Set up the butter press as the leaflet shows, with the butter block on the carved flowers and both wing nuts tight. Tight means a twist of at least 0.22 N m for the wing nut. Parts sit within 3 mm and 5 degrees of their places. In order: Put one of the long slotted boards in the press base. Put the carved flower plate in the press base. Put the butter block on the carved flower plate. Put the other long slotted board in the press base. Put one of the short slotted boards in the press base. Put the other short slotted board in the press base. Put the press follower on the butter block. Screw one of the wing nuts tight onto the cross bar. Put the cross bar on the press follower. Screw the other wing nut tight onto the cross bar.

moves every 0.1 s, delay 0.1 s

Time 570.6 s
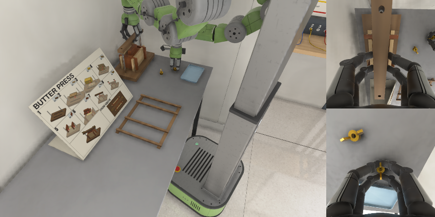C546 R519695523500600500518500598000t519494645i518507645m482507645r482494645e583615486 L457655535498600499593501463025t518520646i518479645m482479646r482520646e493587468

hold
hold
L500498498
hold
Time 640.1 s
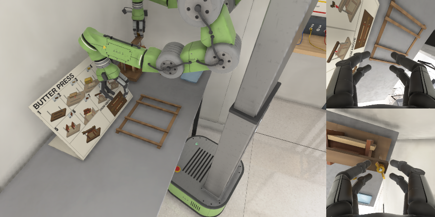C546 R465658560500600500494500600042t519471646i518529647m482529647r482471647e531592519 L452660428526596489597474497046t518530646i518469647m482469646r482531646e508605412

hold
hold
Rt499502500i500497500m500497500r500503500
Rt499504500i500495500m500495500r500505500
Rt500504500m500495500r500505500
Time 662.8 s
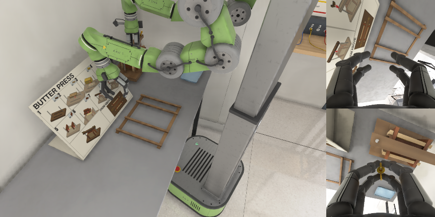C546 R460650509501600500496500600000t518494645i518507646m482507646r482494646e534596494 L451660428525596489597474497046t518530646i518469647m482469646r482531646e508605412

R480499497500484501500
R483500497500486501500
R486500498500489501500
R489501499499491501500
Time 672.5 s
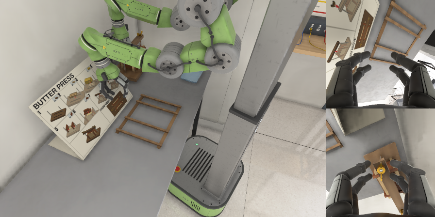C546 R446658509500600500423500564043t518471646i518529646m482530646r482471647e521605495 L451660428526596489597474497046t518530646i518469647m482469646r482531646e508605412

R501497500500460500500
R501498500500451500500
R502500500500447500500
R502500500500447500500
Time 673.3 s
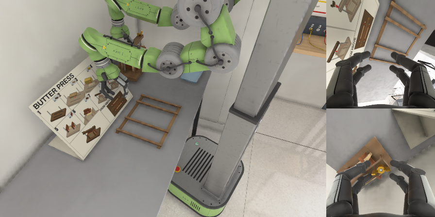C546 R445657508500600500427500432043t518471646i518529646m482530646r482471647e522603495 L451660428526596489597474497046t518530646i518469647m482469646r482531646e508605412

R501499500500447500500
R501499500500447500500
R501499500500446500500
R502499500500446500500
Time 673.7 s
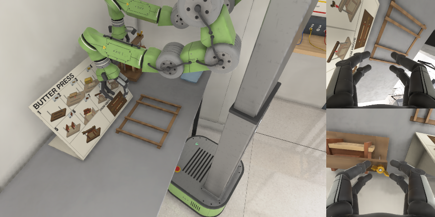C546 R445657508500600500497500400043t518471646i518529646m482530646r482471647e522602495 L451660428526596489597474497046t518530646i518469647m482469646r482531646e508605412

R502499500500447500500
R502499500500448500500
R502499500500447500500
R502499500500447500500
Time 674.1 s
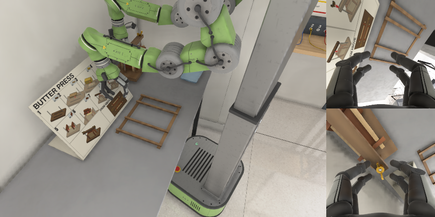C546 R445657507501600500568500427043t518471646i518529646m482530646r482471647e522600495 L451660428526596489597474497046t518530646i518469647m482469646r482531646e508605412

R502499500500447500500
R502499500500447500500
R502499500500447500500
R501499500500447500500
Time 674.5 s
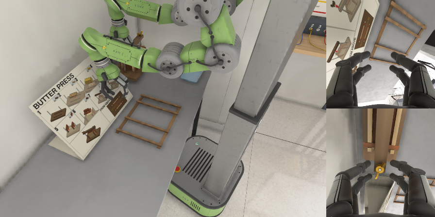C546 R446657507501600501600499496043t518471646i518529646m482530646r482471647e522598495 L451660428526596489597474497046t518530646i518469647m482469646r482531646e508605412

R501499500500447500500
R502499500500447500500
R502499501499447501500
R502499501499447500500
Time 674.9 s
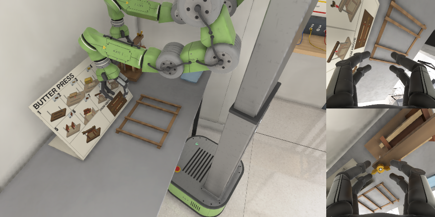C546 R446657508500600500574500568043t518471646i518529646m482530646r482471647e522596495 L451660428526596489597474497046t518530646i518469647m482469646r482531646e508605412

R502499501500447500500
R501499500500447500500
R502499500500447500500
R502499500500446501500
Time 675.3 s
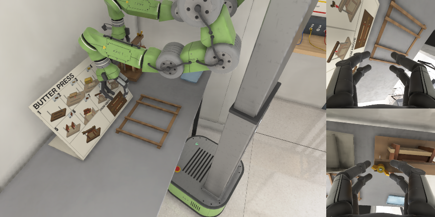C546 R446657508500600500505499600043t518471646i518529646m482530646r482471647e522594495 L451660428526596489597474497046t518530646i518469647m482469646r482531646e508605412

R502499500500447500500
R502499500500458500500
R501499500500480500500
hold
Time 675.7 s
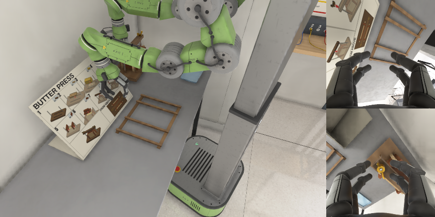C546 R446657508500600501450499587043t518471646i518529646m482530646r482471647e522592495 L451660428526596489597474497046t518530646i518469647m482469646r482531646e508605412

hold
hold
Rt500504500i500496500m500496500r500505500
hold
Rt500504500m500496500r500505500
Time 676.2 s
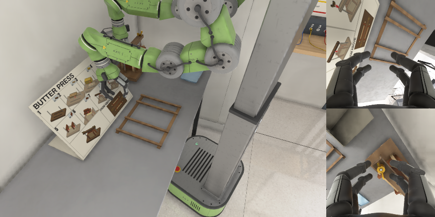C546 R446657508500600501450500587038t518474646i518527646m482527646r482474647e522592495 L451660428526596489597474497046t518530646i518469647m482469646r482531646e508605412

Rt500504500i500496500m500496500r500505500
Rt500504500m500496500r500505500
Rt500504500i500496500m500496500r500505500
Rt500504501i500496501m500496501r500505500
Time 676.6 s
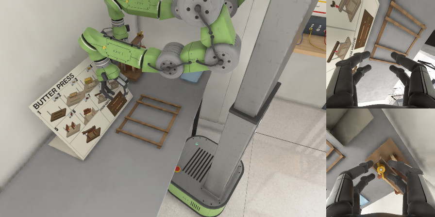C546 R446657508500600501450500587029t518478646i518523646m482523646r482479647e522592495 L451660428526596489597474497046t518530646i518469647m482469646r482531646e508605412

Rt500504501i500496501m500496501r500505500
Rt500505500i500496500m500495500r500505500
Rt500506500i500495500m500494500r500505500
Rt500506500i500495500m500494500r500505500
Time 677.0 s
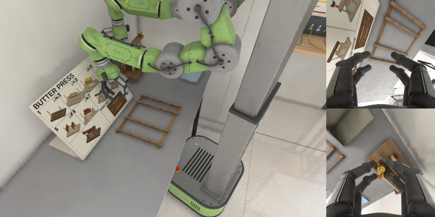C546 R446657508500600501450500587018t518484647i518518647m482517647r482485647e522592495 L451660428526596489597474497046t518530646i518469647m482469646r482531646e508605412

Rt500506500i500495500m500495500r500505500
Rt500501500i500495500m500499500r500505500
Ri500495500m500500499r500505500
Ri500495500r500505500
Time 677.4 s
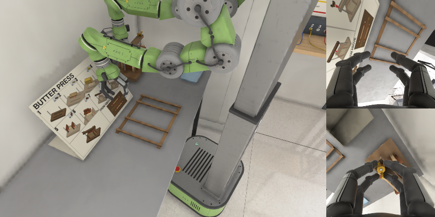C546 R446657508500600501450499587010t518487647i518513647m482515647r482491647e522592495 L451660428526596489597474497046t518530646i518469647m482469646r482531646e508605412

Ri500495500r500505500
Ri500494500
Ri500494500
Rt500513494i500484492m500483493r500517491
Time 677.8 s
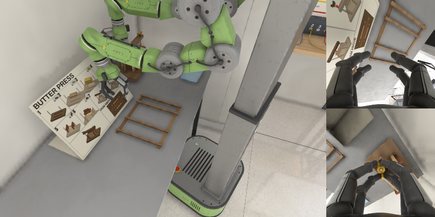C546 R446657508500600501450500587004t518487647i518506647m482516647r482495647e522592495 L451660428526596489597474497046t518530646i518469647m482469646r482531646e508605412

Rt500525487i500470479m500467482r500532478
Rt500533479i500460466m500457470r500540466
Rt500531480m500459471r500539467
R502498500500504501500t500530481i500461468m500460472
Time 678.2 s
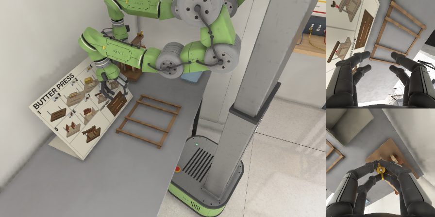C546 R446658508500600501450500587000t518491645i518504645m482512645r482498645e522592495 L451660428526596489597474497046t518530646i518469647m482469646r482531646e508605412

R502499500500511501500r500539468
R502499500500524500500
R502499500500540500500
R502499500500550500500
